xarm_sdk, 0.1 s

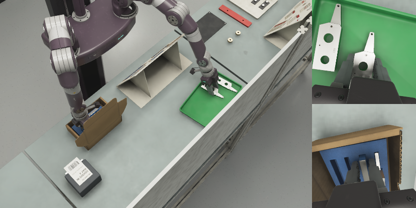R 305 -326 50, 0 0 -100, -100 -1 0, 22. L 607 316 21, 44 8 -89, 18 -98 0, 42. Base. Camera 1023 -636 1578, -32 37 -87, 71 70 4
right.set_servo_cartesian([304.7, -326.1, 50.4, 179.7, 0.0, -89.6])
right.set_gripper_position(196)
left.set_servo_cartesian([606.7, 316.3, 21.4, 180.0, -26.6, 10.6])
left.set_gripper_position(377)
base.move(0.0, 0.0, 0.0)

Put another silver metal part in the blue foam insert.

right.set_servo_cartesian([304.9, -326.3, 50.4, 179.7, -0.1, -89.6])
right.set_gripper_position(220)
left.set_servo_cartesian([606.3, 316.0, 21.1, 180.1, -26.7, 10.5])
left.set_gripper_position(217)
base.move(0.2, -0.1, 0.0)
